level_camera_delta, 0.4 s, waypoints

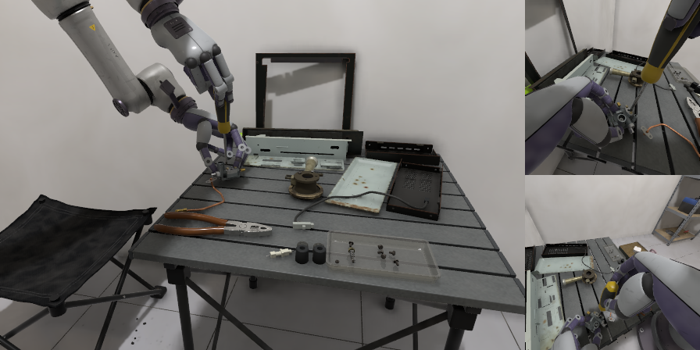R -79 130 658, 29 91 28, 55 8 -83, 16, tips 14 35 136, 24 69 138, 6 65 137, -11 28 71. L -82 297 710, 19 78 -60, -95 0 -31, 30, tips 17 -29 136, 24 -73 137, 5 -78 137, -11 -28 70. Camera 320, 0 40 91, 100 1 0

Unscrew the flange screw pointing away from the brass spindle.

R500500500500500500485t503523492i499485494m500494497r500500500 L499505498500500500485t497479494i501504499m499517493r500500500
